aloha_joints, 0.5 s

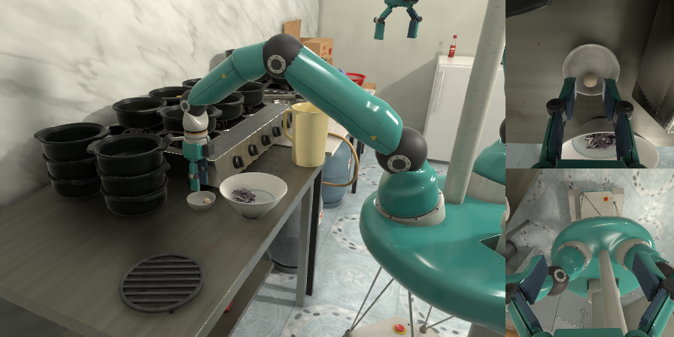R joints -59 25 64 -11 108 57, 299 56 463, 0 0 -100, 0 -100 0, 96. L joints 45 32 79 -17 55 8, 402 589 82, 0 0 -100, 71 -71 0, 32. Torso joints 510. Camera -548 777 566, 85 -32 -42, -35 -94 0
[0.794, 0.559, 1.385, -0.297, 0.962, 0.131, 0.34, -1.021, 0.433, 1.115, -0.189, 1.891, 0.988, 1.00, 0.510]

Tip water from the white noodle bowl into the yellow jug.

[0.792, 0.557, 1.378, -0.296, 0.972, 0.130, 0.34, -1.021, 0.433, 1.115, -0.189, 1.890, 0.988, 1.00, 0.510]
